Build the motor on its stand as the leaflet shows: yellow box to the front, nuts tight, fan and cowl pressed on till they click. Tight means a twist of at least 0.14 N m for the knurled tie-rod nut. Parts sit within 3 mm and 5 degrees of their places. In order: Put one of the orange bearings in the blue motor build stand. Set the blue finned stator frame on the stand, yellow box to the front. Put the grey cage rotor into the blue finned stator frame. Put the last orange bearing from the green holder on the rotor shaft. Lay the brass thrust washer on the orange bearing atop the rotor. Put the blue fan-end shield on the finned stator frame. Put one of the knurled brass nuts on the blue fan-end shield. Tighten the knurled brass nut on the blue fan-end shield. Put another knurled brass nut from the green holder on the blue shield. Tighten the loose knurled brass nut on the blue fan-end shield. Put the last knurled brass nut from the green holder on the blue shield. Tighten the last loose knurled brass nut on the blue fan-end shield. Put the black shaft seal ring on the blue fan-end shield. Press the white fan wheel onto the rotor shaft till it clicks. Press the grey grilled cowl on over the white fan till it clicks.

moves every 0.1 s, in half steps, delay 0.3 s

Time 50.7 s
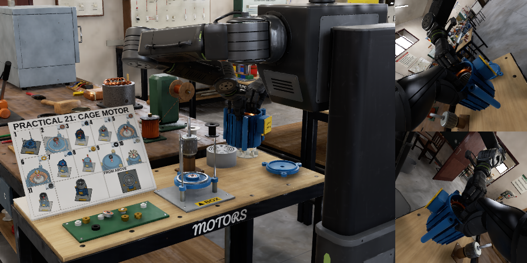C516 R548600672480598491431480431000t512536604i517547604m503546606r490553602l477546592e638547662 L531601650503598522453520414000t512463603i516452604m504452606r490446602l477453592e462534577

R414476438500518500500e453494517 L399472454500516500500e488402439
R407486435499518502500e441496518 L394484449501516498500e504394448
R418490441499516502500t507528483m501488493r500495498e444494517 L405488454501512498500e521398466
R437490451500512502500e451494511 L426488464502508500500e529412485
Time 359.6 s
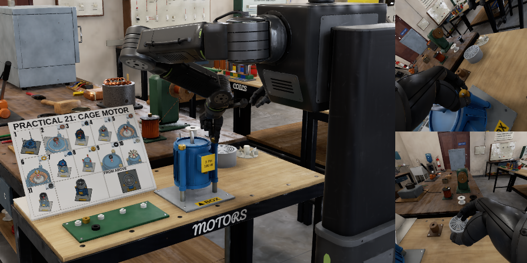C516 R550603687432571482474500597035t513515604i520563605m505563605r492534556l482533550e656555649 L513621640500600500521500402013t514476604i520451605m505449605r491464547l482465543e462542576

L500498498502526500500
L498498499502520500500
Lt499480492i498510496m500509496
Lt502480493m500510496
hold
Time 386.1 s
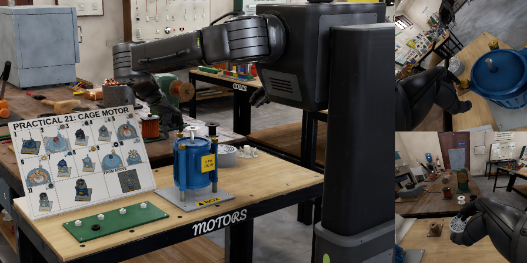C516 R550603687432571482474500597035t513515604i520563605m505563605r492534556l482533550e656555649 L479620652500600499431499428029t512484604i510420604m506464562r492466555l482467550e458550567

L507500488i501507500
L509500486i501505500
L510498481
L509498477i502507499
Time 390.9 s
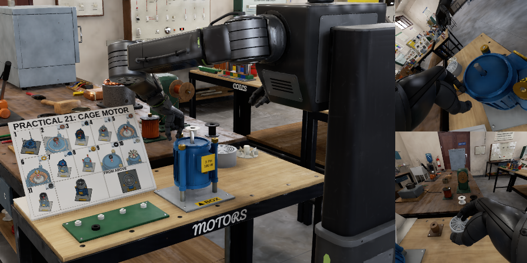C516 R549603687432571482474500597035t513515604i520563605m505563605r492534556l482533550e656555649 L480620646500600500431500428014t512484604i514451603m506464562r492466555l482467550e456549563

L491498514i498489502e508500519
L494498520i498488502
L495500524i497485502
L501500522i497483501
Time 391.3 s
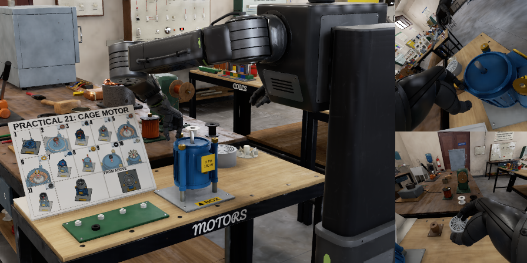C516 R550602686432571482474499597035t513515604i520563605m505563605r492534556l482533550e656555649 L479620646500600499430499428016t512484604i514446604m506464562r492466555l482467550e456549563

L507500521i497481501
L512500516i497480501
L515500511i498482500
L514498505i500490499
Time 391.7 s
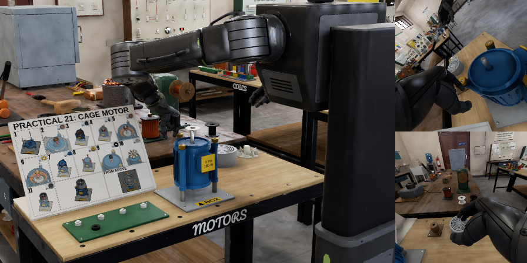C516 R549603686432571482474500597035t513515604i520563605m505563605r492534556l482533550e656555649 L477620650500600500431500428018t512484604i512443605m506464562r492466555l482467550e458550566

L510498500i501504500
L509498494i502510500
L508500490i502510500
L509498488i501506500
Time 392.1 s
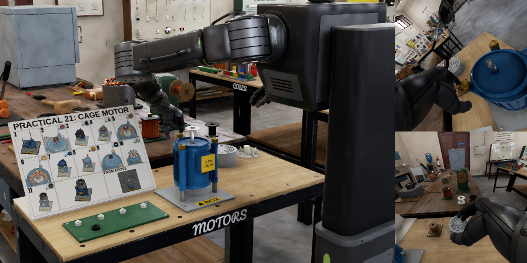C516 R550603687432571482474500597035t513515604i520563605m505563605r492534556l482533550e656555649 L480620652500600499431499428026t512484604i511427605m506464562r492466555l482467550e458550568

L510498483i501505500
L510498479i501506500
L507498476i502508500
L502500475i502510500
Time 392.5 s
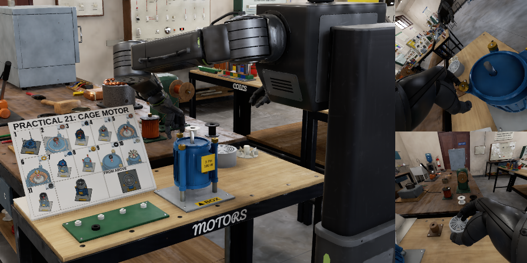C516 R550603687432571482474500597035t513515604i520563605m505563605r492534556l482533550e656555649 L481620651500600500431499428023t512484604i511432605m506464562r492466555l482467550e458549567

L498500476i502512499
L495500479i502515499
L490500482i502517498
L487500489i501517498
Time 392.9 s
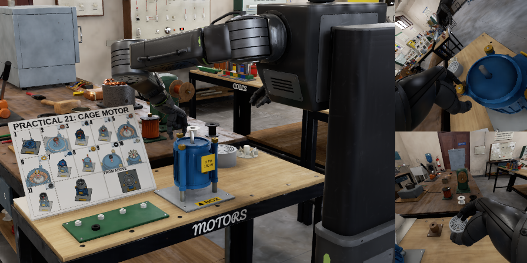C516 R550603687432571482474500597035t513515604i520563605m505563605r492534556l482533550e656555649 L482620648500600500431500428025t512484604i512429606m506464562r492466555l482467550e456549564

L484500493i500514497
L486500501i499506499
L489500505i499496501
L492500508i499492502
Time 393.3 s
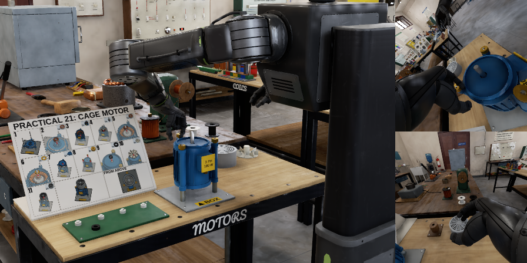C516 R550603686432571482474500597035t513515604i520563605m505563605r492534556l482533550e656555649 L481620646500600500431500428016t512484604i514446604m506464562r492466555l482467550e456549562

L493498512i498490501
L493498516i498488501
L494500520i497486501
L499500521i497485502
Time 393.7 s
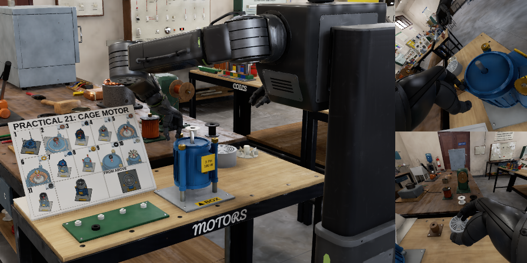C516 R550603686432571482474500597035t513515604i520563605m505563605r492534556l482533550e656555649 L479620647500600499430499428016t512484604i514447604m506464562r492466555l482467550e456549563

L505500519i497483502
L510500516i498481501
L515500511i499482500
L515500505
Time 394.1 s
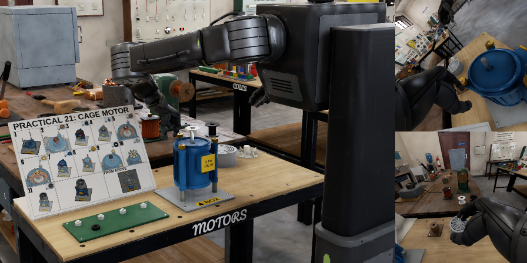C516 R549603686432571482474500597035t513515604i520563605m505563605r492534556l482533550e656555649 L477620650500600500431500428017t512484604i512444605m506464562r492466555l482467550e458550566

L510498500i501500500e503496505
L509498494i501508501e501494504
L508498490i501510501e498494500
L509500488i501507500e497496495
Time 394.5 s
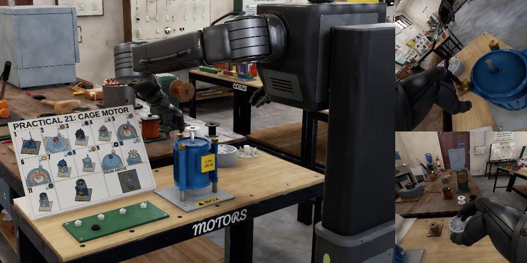C516 R550603687432571482474500597035t513515604i520563605m505563605r492534556l482533550e656555649 L480620652500600499431499428026t512484604i512427605m506464562r492466555l482467550e458550567

L509500486i501506500e496498493
L507500486i501507499e497496497
Li502508499e500500498
Li502509499
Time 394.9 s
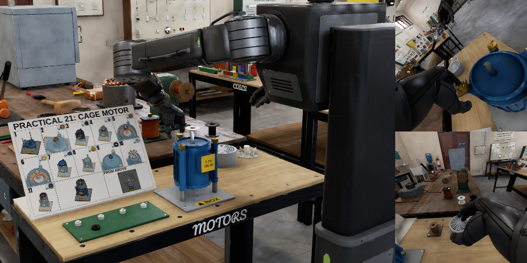C516 R550603687432571482474500597035t513515604i520563605m505563605r492534556l482533550e656555649 L481620651500600500431500428023t512484604i511432606m506464562r492466555l482467550e458549567

L500498492i502511499
Li502512499
Li502513499
Li503514499
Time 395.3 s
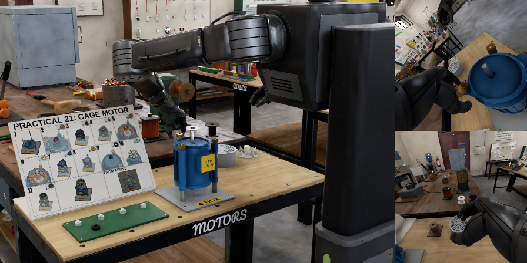C516 R550603687432571482474500597035t513515604i520563605m505563605r492534556l482533550e656555649 L482620650500600500431500428023t512484604i511432605m506464562r492466555l482467550e457549566

Li503515498
Li503516498
hold
Li502517497
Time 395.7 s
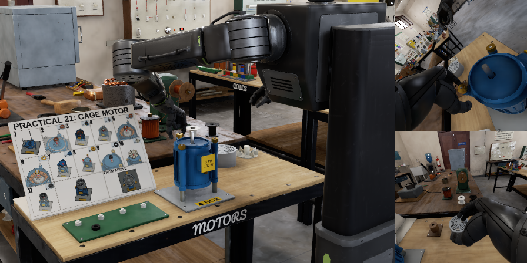C516 R550603687432571482474500597035t513515604i520563605m505563605r492534556l482533550e656555649 L482620650500600500431500428023t512484604i512432606m506464562r492466555l482467550e457549566

Li501518497
hold
Li501519497
L495500489i502519496
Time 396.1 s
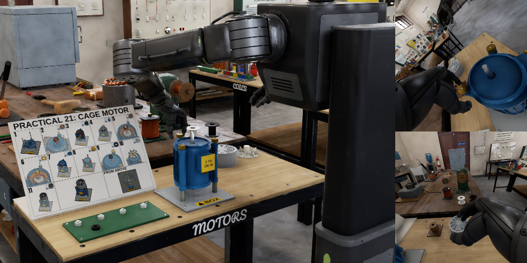C516 R550603687432571482474500597035t513515604i520563605m505563605r492534556l482533550e656555649 L482620650500600500431500428022t512484604i512433606m506464562r492466555l482467550e457549566

L496500482i502520496
L497500476i503520496
L496500474i503521496
L490500476i503522495
L487498480
L485498489i500511497
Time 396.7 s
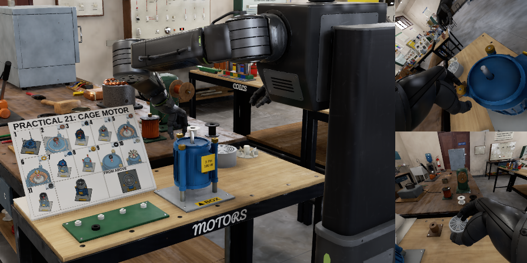C516 R550603687432571482474500597035t513515604i520563605m505563605r492534556l482533550e656555649 L483620649500600500430500428022t512484604i513434606m506464562r492466555l482467550e457548565

L490500494i498490503
L494500499i497484504
L492498502i498487503
L493498506i499491501
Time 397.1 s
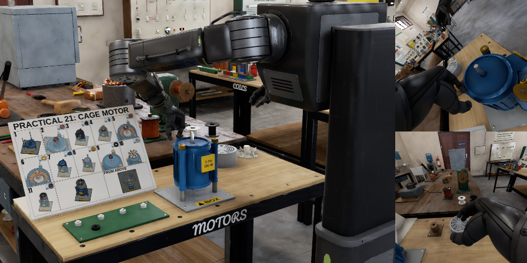C516 R549603686432571482474500596035t513515604i520563605m505563605r492534556l482533550e656555649 L481620646500600500431500428012t512484604i515454602m506464562r492466556l482467550e456548563

L492500510i499492501
L493502514i499493501
L494504518
L498502519
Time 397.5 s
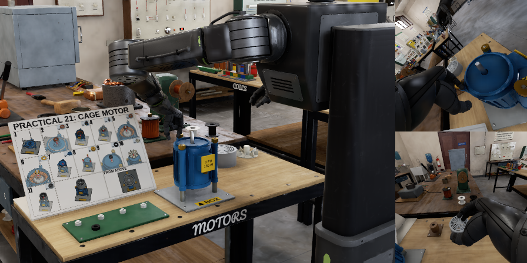C516 R550603686432571482474500597035t513515604i520563605m505563605r492534556l482533550e656555649 L479620646500600500431500428017t512484604i513443604m506464562r492466556l482467550e456549563

L502502518i498491501
L508502515i499490501
L511500510i499490501
L514498505i500497500
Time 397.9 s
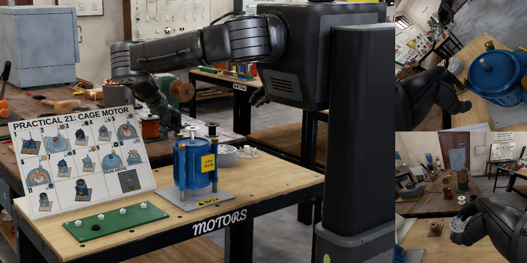C516 R549603687432571482474500597035t513515604i520563605m505563605r492534556l482533550e656555649 L478620649500600500431500428017t512484604i513444604m506464561r492466556l482467550e458550566

L514498499i500501500
L511498495i501502500
L510498491i501502500
L510498491
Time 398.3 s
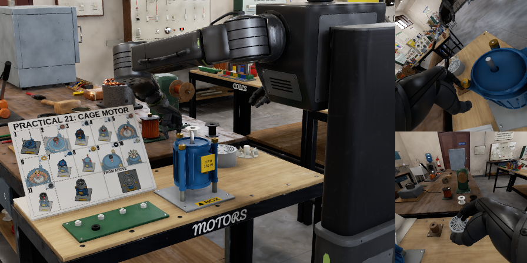C516 R550603687432571482474500597035t513515604i520563605m505563605r492534556l482533550e656555649 L479620652500600499431499428022t512484604i512435605m506464562r492466556l482467550e458550567

L508498492
hold
hold
hold
